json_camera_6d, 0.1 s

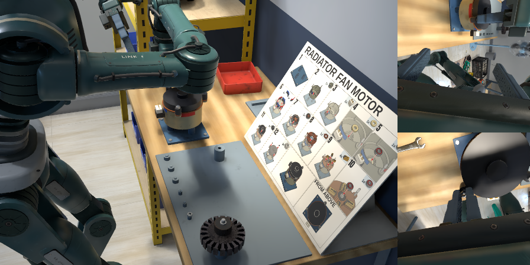R -83 -141 1213, -1 82 57, 27 55 -79, 9. L -206 -257 1291, 40 89 -23, -4 -24 -97, 110. Base. Camera 711, 1 -82 -57
{"right": {"position": [-0.083, -0.141, 1.213], "rotation": [0.962, -0.153, 0.228, 0.274, 0.553, -0.787], "gripper": 0.009}, "left": {"position": [-0.206, -0.257, 1.291], "rotation": [0.915, -0.399, 0.056, -0.044, -0.235, -0.971], "gripper": 0.110}, "base": [0.000, 0.000, 0.000]}

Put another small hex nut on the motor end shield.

{"right": {"position": [-0.083, -0.139, 1.213], "rotation": [0.962, -0.153, 0.228, 0.274, 0.553, -0.787], "gripper": 0.007}, "left": {"position": [-0.206, -0.257, 1.291], "rotation": [0.915, -0.399, 0.056, -0.043, -0.235, -0.971], "gripper": 0.110}, "base": [0.000, 0.000, 0.000]}
